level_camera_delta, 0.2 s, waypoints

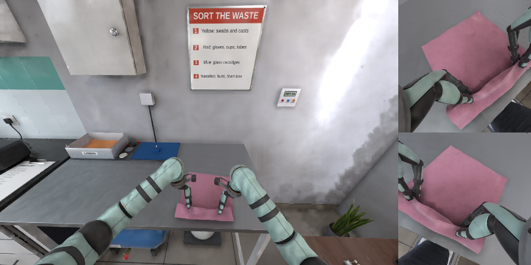R 87 566 324, -40 76 -52, 14 60 79, 0, tips 12 31 106, 15 42 105, 3 43 106. L -45 567 347, 19 76 -62, -14 -61 -78, 0, tips 12 -33 106, 19 -45 106, 3 -46 106. Base. Head 1 27. Camera 598, 0 50 87, 100 0 0

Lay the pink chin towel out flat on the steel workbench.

R500506496t503523490i501486494m501493496 L502505505500500500500t503477491i498515494m501506496 B500499500 E501500
